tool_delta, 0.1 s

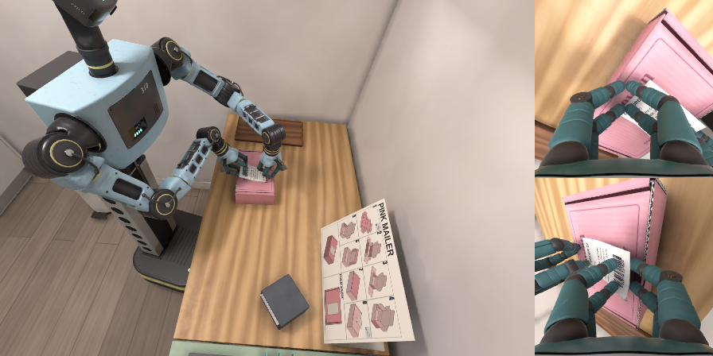R -57 849 692, 53 85 0, -85 53 0, 12, tips 18 -15 131, 19 13 131, -19 15 131, -19 -16 131. L 62 858 691, 0 100 0, -82 0 -57, 0, tips 19 10 130, 19 -6 130, -19 -6 129, -19 9 129. Base. Camera 950, 5 79 61, 100 -6 0

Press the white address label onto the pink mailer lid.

R501506494500500500504t500500499i500504500m500500500r500500499 L500499502500500500501t500499500i500500500m500499501r500498500 B500500500
